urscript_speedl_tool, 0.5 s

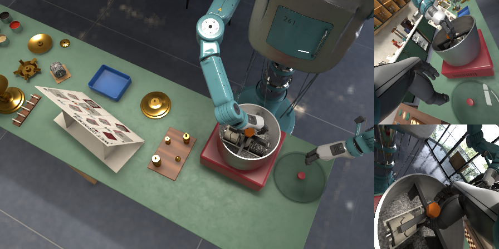R 221 1106 461, 0 100 0, 100 0 4, 56, tips 15 11 124, 22 82 126, 4 82 126. L 453 1078 339, 0 100 0, 99 0 16, 55, tips 15 -11 125, 21 -82 126, 5 -82 126. Base. Camera 1360, -1 92 40, 100 2 0

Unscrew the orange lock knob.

speedl(in_tool([0.000, 0.002, -0.001, 0.00, 0.00, 0.36]), a=5) # right
rq_move(106) # right
set_thumb([0.000, 0.000, 0.000]) # right
set_index([0.000, 0.000, 0.000]) # right
set_middle([0.000, 0.000, 0.000]) # right
speedl(in_tool([0.000, 0.000, 0.000, 0.00, 0.00, 0.00]), a=5) # left
rq_move(107) # left
set_thumb([0.000, 0.000, 0.000]) # left
set_index([0.000, 0.000, 0.000]) # left
set_middle([0.000, 0.000, 0.000]) # left
set_base([0.000, 0.000, 0.000])
